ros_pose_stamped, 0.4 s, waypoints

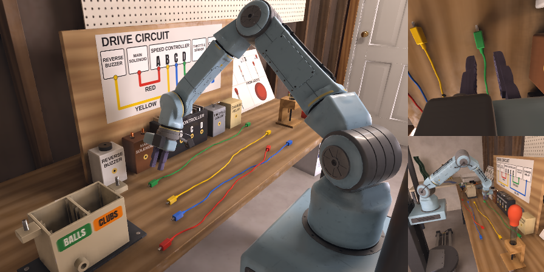R 577 72 59, -2 42 -91, 100 5 0, 23. Camera -63 600 523, 60 -69 -41, -75 -66 0
pose: {position: {x: 0.5774, y: 0.0722, z: 0.0589}, orientation: {x: -0.673, y: -0.707, z: -0.150, w: 0.158}}
gripper: {position: 0.0234}

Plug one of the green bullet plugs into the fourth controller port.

pose: {position: {x: 0.5771, y: 0.0723, z: 0.0542}, orientation: {x: -0.674, y: -0.706, z: -0.150, w: 0.156}}
